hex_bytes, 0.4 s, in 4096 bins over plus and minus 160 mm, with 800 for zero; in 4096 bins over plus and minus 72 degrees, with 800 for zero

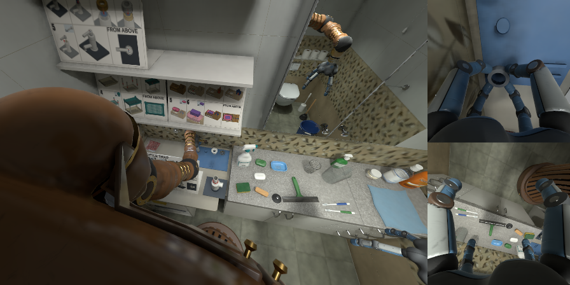R 616 644 -51, 0 100 0, -84 0 54, 195, tips 0 -110 179, 109 0 179, 0 109 179, -109 0 179. L -175 1080 722, 2 99 10, 57 8 -82, 46, tips 0 33 178, 33 0 178, 0 -32 178, -32 0 178. Base. Head 33 54. Camera 1122, 0 81 58, 100 0 0

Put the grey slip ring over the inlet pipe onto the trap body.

8037FB801800800800000800800800800800800800800800800800800838ACE5E282F8046BFD7A800800800800800800800800800800800800800800800800800
